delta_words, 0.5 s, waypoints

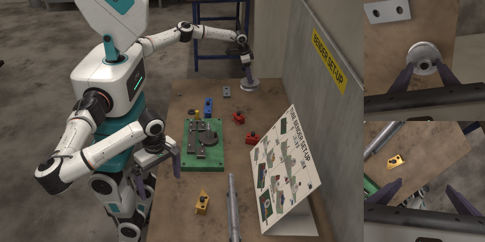R -118 830 752, 0 100 0, -78 0 -63, 128. L 330 981 1662, 25 97 -1, 3 0 100, 66. Base. Camera 1038, -3 60 80, 100 6 0

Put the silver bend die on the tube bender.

R right 0 L left 1 down 4 tipaway 0 close 40 B500500500
